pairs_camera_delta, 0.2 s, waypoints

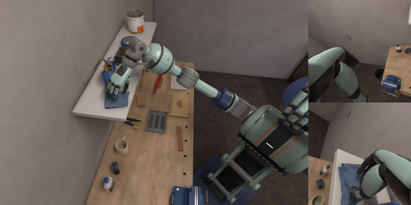R -151 -41 766, -19 60 78, -58 57 -58, 30, tips 19 26 124, 21 75 125, 4 66 125, -13 63 122. L 377 15 452, 0 64 77, 81 -45 38, 96, tips 15 12 123, 21 -106 124, 4 -106 125, -13 -107 122. Camera 1144, 0 -64 -76

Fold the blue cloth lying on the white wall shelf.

R: position x=-11 y=-10 z=+6 rotation rx=+1.1 ry=+4.9 rz=+5.7 grip=-1 thumb thumb_x=+0 thumb_y=+0 thumb_z=+0 index index_x=+0 index_y=+0 index_z=+0 ring ring_x=+0 ring_y=+1 ring_z=+0 | L: position x=+0 y=+0 z=+0 rotation rx=+0.0 ry=+0.0 rz=+0.1
